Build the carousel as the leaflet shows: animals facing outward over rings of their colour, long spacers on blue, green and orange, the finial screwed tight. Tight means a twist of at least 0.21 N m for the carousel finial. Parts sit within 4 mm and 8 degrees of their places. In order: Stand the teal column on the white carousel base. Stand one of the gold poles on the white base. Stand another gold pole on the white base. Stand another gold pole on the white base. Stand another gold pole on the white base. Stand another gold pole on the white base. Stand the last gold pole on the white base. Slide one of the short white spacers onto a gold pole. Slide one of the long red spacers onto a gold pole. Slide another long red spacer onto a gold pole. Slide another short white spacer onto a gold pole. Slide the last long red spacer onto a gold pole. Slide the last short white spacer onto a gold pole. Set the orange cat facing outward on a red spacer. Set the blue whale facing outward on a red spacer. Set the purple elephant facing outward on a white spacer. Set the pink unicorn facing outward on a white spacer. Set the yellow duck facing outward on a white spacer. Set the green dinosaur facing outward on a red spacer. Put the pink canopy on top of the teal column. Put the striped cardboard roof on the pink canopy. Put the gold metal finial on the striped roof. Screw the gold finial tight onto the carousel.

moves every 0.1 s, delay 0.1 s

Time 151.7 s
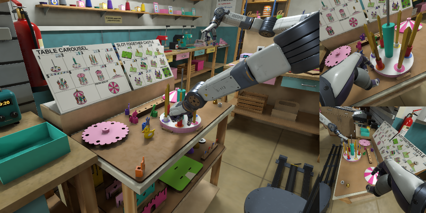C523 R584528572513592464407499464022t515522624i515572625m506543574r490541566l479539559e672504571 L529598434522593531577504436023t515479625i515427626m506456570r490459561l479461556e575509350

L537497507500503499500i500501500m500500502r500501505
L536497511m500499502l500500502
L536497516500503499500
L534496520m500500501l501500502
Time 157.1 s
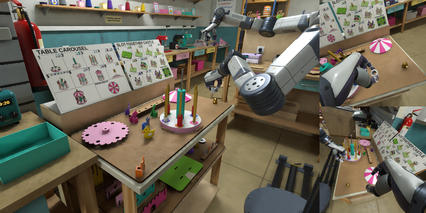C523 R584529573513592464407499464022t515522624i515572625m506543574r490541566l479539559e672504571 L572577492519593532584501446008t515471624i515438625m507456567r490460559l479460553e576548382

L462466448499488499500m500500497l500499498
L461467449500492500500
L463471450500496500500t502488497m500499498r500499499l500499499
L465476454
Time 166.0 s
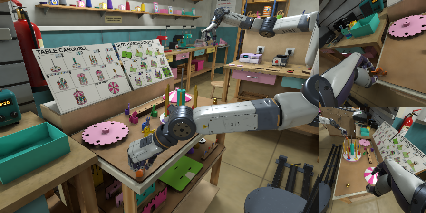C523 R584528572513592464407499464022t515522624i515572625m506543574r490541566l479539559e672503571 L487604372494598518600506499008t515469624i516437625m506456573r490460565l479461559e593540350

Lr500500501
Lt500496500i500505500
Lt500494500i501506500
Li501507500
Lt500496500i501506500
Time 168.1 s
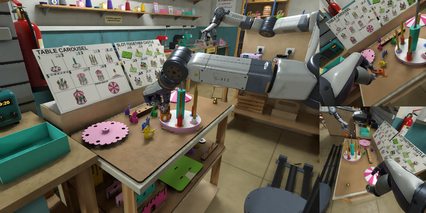C523 R584528572513592464407499464022t515522624i515572625m506543574r490541566l479539559e672503571 L504569409511598517566506425000t515461624i520449626m506456566r490460559l479460553e588527346

L526465560501533499500
L525468559501532499500t504486495m500499498r499499499l500499499
L525472558501531499500
L523478553501528499500
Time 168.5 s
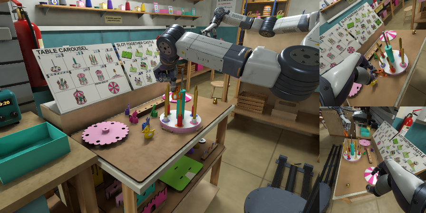C523 R584528572513592464407499464022t515522624i515572625m506543574r490541566l479539559e672503571 L514556431518598511528506404000t515461624i520449626m506456564r490459557l479459552e577526355

L518489542500523499500t504486495r500498499l500499499
L513501530500517499500
L507507517500511499500
L503506507
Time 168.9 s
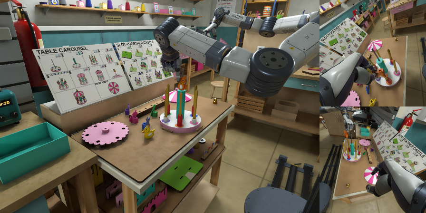C523 R584529573513592464407499464022t515522624i515572625m506543574r490541566l479539559e672503571 L521552446521598506500506400000t515461624i520449626m506455563r490457556l478458551e569529369

Lt505486495
hold
hold
hold
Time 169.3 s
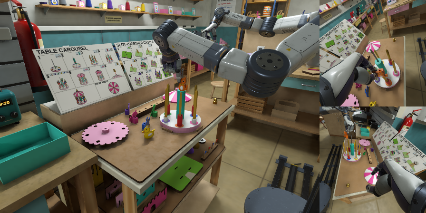C523 R584528572513592464407499464022t515522624i515572625m506543574r490541566l479539559e672503571 L521553447521598505497506400000t516462624i520449626m506455563r490457556l478458551e568530372

L500500500500494500500
L500501500500487501500
L501501499499482502500t505485495
L501500499499480502500
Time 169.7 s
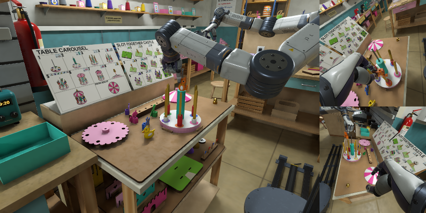C523 R584529573513592464407499464022t515522624i515572625m506543574r490541566l479539559e672503571 L521554447521598507505506400000t516462624i520449626m506455563r490457556l478458551e569530370

L501499499499483501500
L500500500500487501500
L499501500500493501500t506486494
hold
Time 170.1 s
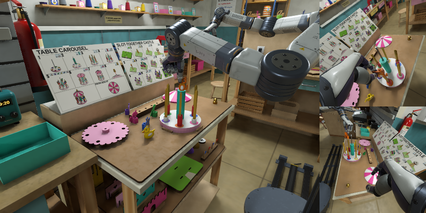C523 R584528572513592464407499464022t515522624i515572625m506543574r490541566l479539559e672503571 L522554447517598510528505404000t516461624i520448626m506455563r490457556l478458551e573529363

hold
hold
hold
L500500500500503500500
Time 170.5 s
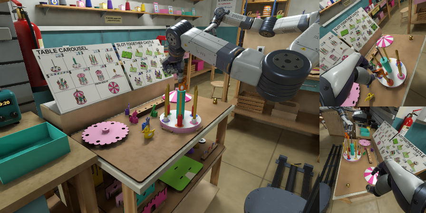C523 R584528572513592464407499464022t515522624i515572625m506543574r490541566l479539559e672503571 L521554447516598510529505404000t518462624i520448626m506455563r490457556l478458551e573529362

L499502500500508500500
L498503500501509500500
L499505501501506500500
L500506500500502500500
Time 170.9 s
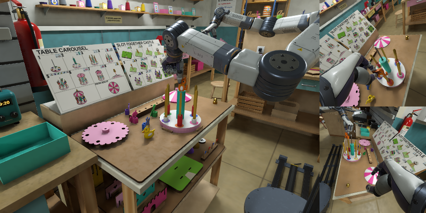C523 R584528572513592464407499464022t515522624i515572625m506543574r490541566l479539559e672503571 L521554447517598509522506403000t518462624i520448626m506455563r490457556l478458551e572530364

L500507500
L500507500
L500507500
L500507500
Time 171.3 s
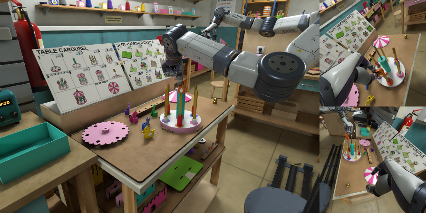C523 R584528572513592464407499464022t515522624i515572625m506543574r490541566l479539559e672503571 L521557447517598509520506402000t518462624i520448626m506455563r490457556l478458551e573531365

L500506500
L500506500
L500507500
L500499500
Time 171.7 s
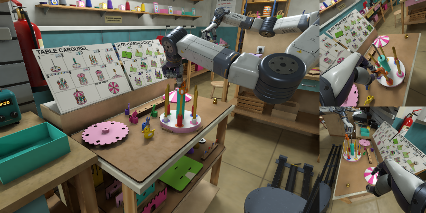C523 R584528572513592464407499464022t515522624i515572625m506543574r490541566l479539559e672503571 L521559447517598509520506402000t518462624i520448626m506455563r490457556l478458551e573531365

hold
hold
hold
hold
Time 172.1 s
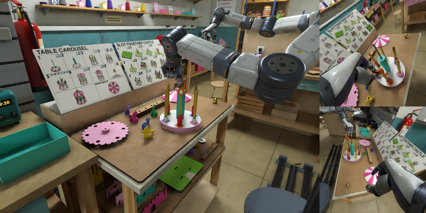C523 R584529573513592464407499464022t515522624i515572625m506543574r490541566l479539559e672503571 L521559447517598509520506402000t518462624i520448626m506455563r490457556l478458551e573531365

hold
L500500500500502500500
L500499500501508500500
L500499500502511499500
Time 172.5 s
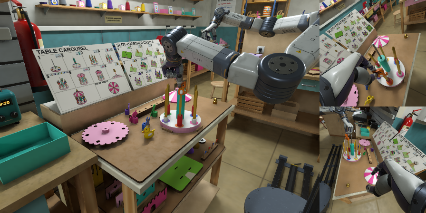C523 R584528572513592464407499464022t515522624i515572625m506543574r490541566l479539559e672503571 L521559447517598509518506402000t518462624i520448626m506455563r490457556l478458551e573531365

L500502500
L500505501
L500507500
L500506500
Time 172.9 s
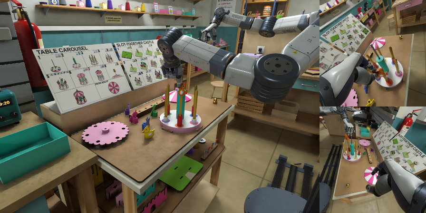C523 R584529573513592464407499464022t515522624i515572625m506543574r490541566l479539559e672503571 L521559447519598509510507401000t518462624i520448626m506455563r490457556l478458551e572532367

L500507500
L500507500
L500507500
L500506500
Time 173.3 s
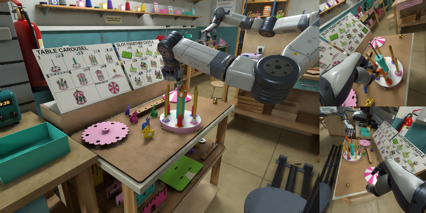C523 R584528572513592464407499464022t515522624i515572625m506543574r490541566l479539559e672503571 L521562447519598509510507401000t518462624i520448626m506455563r490457556l478458551e572533368

L500504500
hold
hold
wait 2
L501509500500501501500
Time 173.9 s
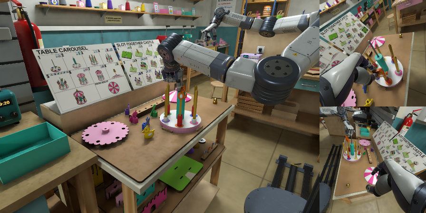C523 R584528572513592464407499464022t515522624i515572625m506543574r490541566l479539559e672503571 L521563447519598509510507401000t518462624i520448626m506455563r490457556l478458551e573533368

L501519500
L501531500
L500536500
L500536500
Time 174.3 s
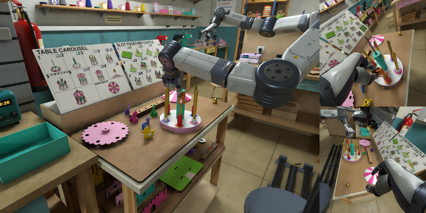C523 R584528572513592464407499464022t515522624i515572625m506543574r490541566l479539559e672503571 L521569447518598509509507401000t518462624i520448626m506455563r490457556l478458551e574536368

L500531500
L500524500
L500518499
L500511500
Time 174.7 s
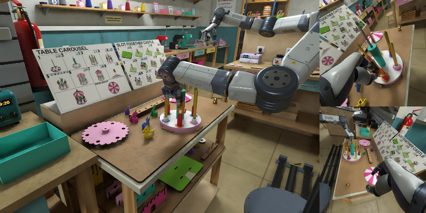C523 R584528572513592464407499464022t515522624i515572625m506543574r490541566l479539559e672503571 L521582447518598509509507401000t518462624i520448626m506455563r490457556l478458551e576540369

L500504500
hold
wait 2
Lt502493498i499509497
L500501500500500501500t499500500i500501500
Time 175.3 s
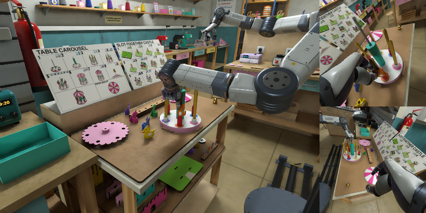C523 R584528572513592464407499464022t515522624i515572625m506543574r490541566l479539559e672503571 L521584447518598509509507401000t518462624i520448626m506455563r490457556l478458551e577541370

Lt500502500i500498500
L500499500500500500500t501504500i501496500
L499490500500498499500t500510500i500485500m500501503r500501502l500501501
L497481499500495498500t499512500i499484499m500500506r500504504l501502505
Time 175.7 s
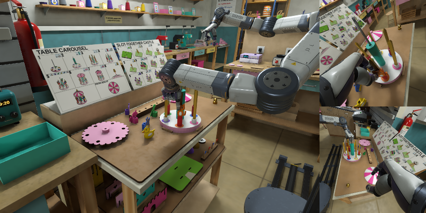C523 R584528572513592464407499464022t515522624i515572625m506543574r490541566l479539559e672503571 L521584447517598509509507401000t518466624i520448626m506455563r490457556l478458551e577541370

L488481496501487496500t498508500i496484498m500500506r500501505l500501504
L478490493501479494500t498501500i496495499m500500506r500501503l501502504
L467501491501471492500t498497500i497500500m500501505r500499505l500501504
L462508490501468492500i498503500m500501504l501501504
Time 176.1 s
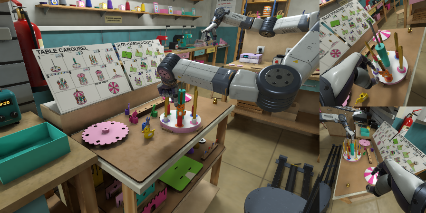C523 R584528572513592464407499464022t515522624i515572625m506543574r490541566l479539559e672503571 L517579446520597512524507403016t516475624i517431625m506456570r490459560l478460555e576539368

L462513489502468492500m500500502
L463515489503468492500m500500502r500500502
L464516490505467493500l500500501
L464517490505467493500r500501501
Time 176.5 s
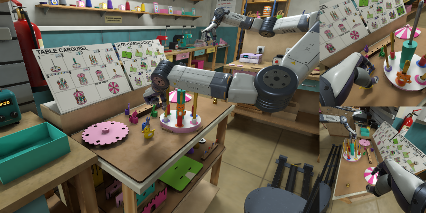C523 R584528572513592464407499464022t515522624i515572625m506543574r490541566l479539559e672503571 L501583442524594526567504426012t515472624i515434625m506457574r490459565l479461559e576540370

L466519490505468494500r500501501
L467520492506469495500
L473520495506472496500
L479518497505475497500
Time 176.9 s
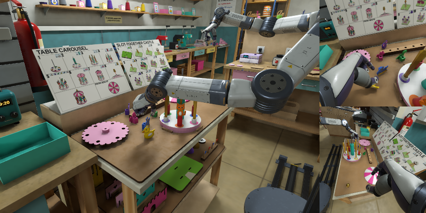C523 R584528572513592464407499464022t515522624i515572625m506543574r490541566l479539559e672503571 L488590439517589542591502459011t515472624i515434625m506457574r490460566l479461559e576543374

L488518501504481498500
L495517505502488500500
L499512505501494500500
hold
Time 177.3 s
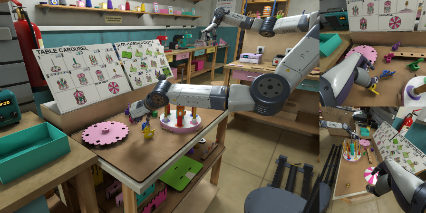C523 R584528572513592464407499464022t515522624i515572625m506543574r490541566l479539559e672503571 L483596440509587549598501481011t515472624i515434625m506457574r490460566l479461559e577546377

hold
hold
hold
L502513507
L503525514
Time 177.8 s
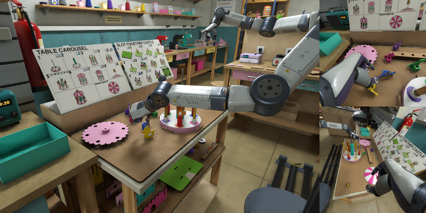C523 R584528572513592464407499464022t515522624i515572625m506543574r490541566l479539559e672503571 L483597440509586550598500482011t515472624i515434625m506457574r490460566l479461559e578547378

L505531517500499500500
L503524515
L502515509
L501506503
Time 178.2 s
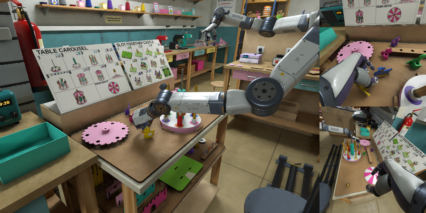C523 R584529573513592464407499464022t515522624i515572625m506543574r490541566l479539559e672503571 L485606445508586550599500483011t515472624i515434625m506457574r490460566l479461559e578550383

hold
hold
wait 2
Lt500495500i500504500
hold
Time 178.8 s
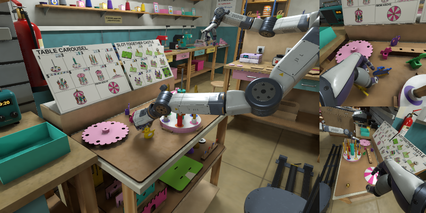C523 R584528572513592464407499464022t515522624i515572625m506543574r490541566l479539559e672503571 L485608446508586550599501483011t515472624i515434625m506457574r490460566l479461559e579551384

Lt500495500i500504500
Lt500495500i500504500
Lt500496500i500504500
Lt500496500i501504500
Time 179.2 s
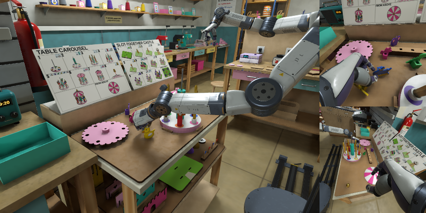C523 R584528572513592464407499464022t515522624i515572625m506543574r490541566l479539559e672503571 L485608446508586550599501483004t515466624i515438625m506457574r490460566l479461559e579551384

Lt500495500i501504500
Li501504500
Lt500495500i500504500
Lt500496500i500505500
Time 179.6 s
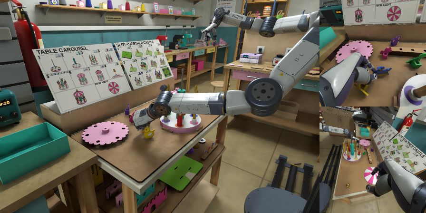C523 R584528572513592464407499464022t515522624i515572625m506543574r490541566l479539559e672503571 L485608446508586550599501483000t515461625i516443625m506457574r490460566l479461559e579551384

L501494500t500495499i500503499m500500499
L502483499t501490496i502508496m500500497r500500498l500499498e499494487
L508468496t502485494i503513494r500500497l501500497
L518455491m500500497
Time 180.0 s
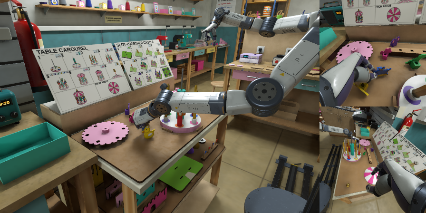C523 R584529573513592464407499464022t515522624i515572625m506543574r490541566l479539559e672503571 L485605446508586550599501483000t515459625i516444626m506457573r490460566l479461559e579550383

L529447489i502514495m500500497r500500497l501499497
L536443488t501487495m500500497r500500497l501500498
L541443490500498500500m500500497l500500498
L545444492501494499500m500500497r500500497l500500498
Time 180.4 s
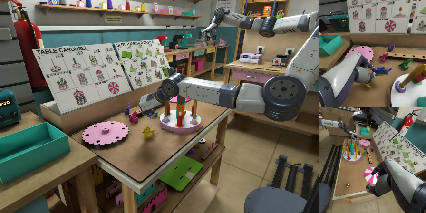C523 R584528572513592464407499464022t515522624i515572625m506543574r490541566l479539559e672503571 L494587442507587549599501483000t515458624i518445625m506457569r490460562l479460555e583545366

L549446496502489499500
L551449501502486499500m500500497r500499497l500499498e521497478
L554451507502483500500
L555455512502482500500t502487495m500500497l500499498
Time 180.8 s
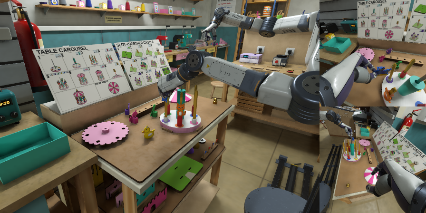C523 R584528572513592464407499464022t515522624i515572625m506543574r490541566l479539559e672503571 L512566440501586551600501496000t515458624i517445625m506456566r490460559l479460553e590540352

L556462520502482499500m500499498r499499498
L556470529502482499500
L554480538502482500500
L551491546502482500500
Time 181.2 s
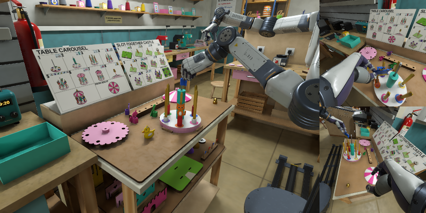C523 R584528572513592464407499464022t515522624i515572625m506543574r490541566l479539559e672503571 L533551447489585552598501520000t515458624i517445625m506456563r490459557l478459551e592545356

L542503549501484500500m500499499r500498499l500499499
L533512548501485500500e493529570
L523518538501488500500e501521552
L514521525501491500500
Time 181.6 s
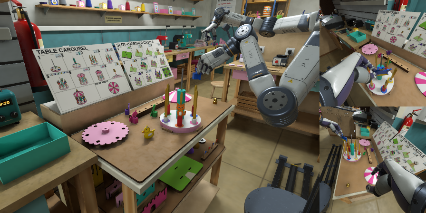C523 R584528572513592464407499464022t515522624i515572625m506543574r490541566l479539559e672503571 L548549462477583550592501539000t515458624i517445625m506455563r490458556l478458551e587557381

L508519513
L503511505500498500500
hold
hold
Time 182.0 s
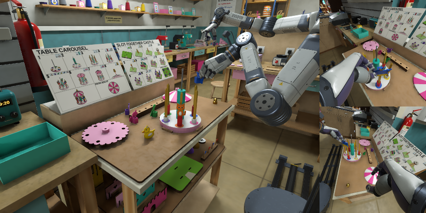C523 R584528572513592464407499464022t515522624i515572625m506543574r490541566l479539559e672503571 L553557471472583548587501549000t515458624i517445625m506455563r490457555l478458550e590562389

hold
hold
L499501501500499499500
L499503502501496499500
L498505503501494499500
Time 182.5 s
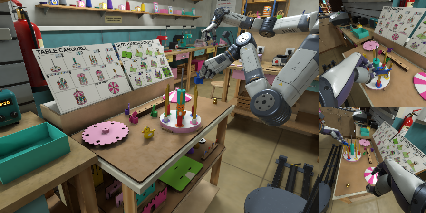C523 R584528572513592464407499464022t515522624i515572625m506543574r490541566l479539559e672503571 L553557471472583548587501549000t515458624i517445625m506455563r490457555l478458550e590562390

L499505503501494499500
L499505502
L500506501
L500507500
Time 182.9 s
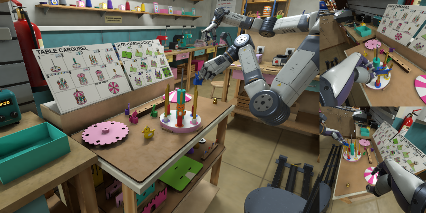C523 R584529573513592464407499464022t515522624i515572625m506543574r490541566l479539559e672503571 L553559472470583547584499555000t515458624i517445625m506455563r490457555l478458550e591563393

L500507499
L500507499t503487495
L500507500
L500506500
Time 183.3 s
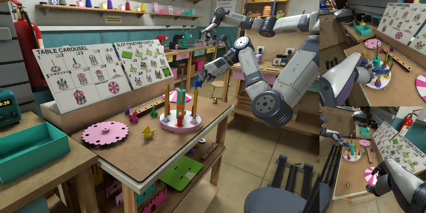C523 R584528572513592464407499464022t515522624i515572625m506543574r490541566l479539559e672503571 L553562472470583547584499555000t516458624i517445625m506455563r490457555l478458550e592564392

L500506500
L500506500
L500507500
L500507500
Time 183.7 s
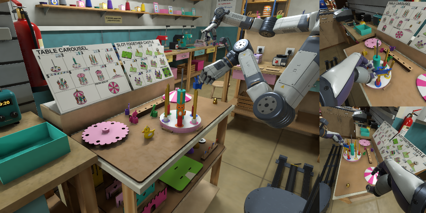C523 R584528572513592464407499464022t515522624i515572625m506543574r490541566l479539559e672503571 L553564472470583547584499555000t516458624i517445625m506455563r490457555l478458550e593564390

L501507500
L501506500
L500505500e499499496
L500503500
